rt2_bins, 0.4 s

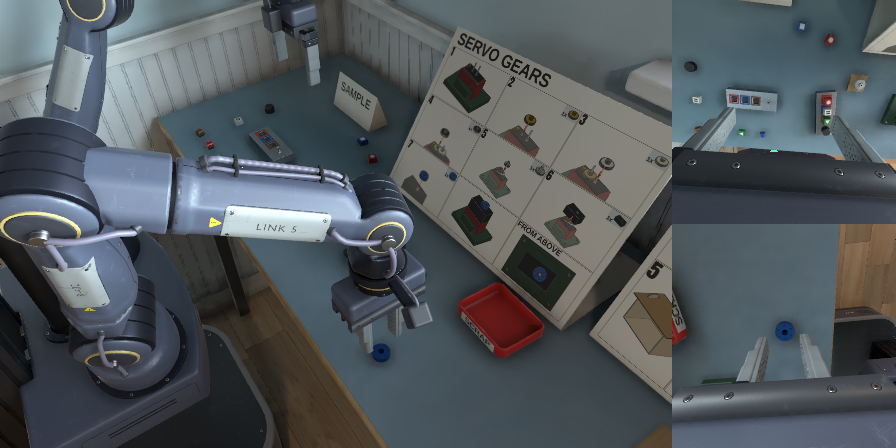R 361 -422 48, 0 0 -100, -100 1 0, 36. L 512 47 208, 0 0 -100, 0 -100 0, 110. Base. Camera 128 -775 662, 33 64 -69, 85 -53 -8

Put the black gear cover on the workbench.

0 143 153 163 127 129 128 139 128 128 128 128 128 128 0 128 128 128
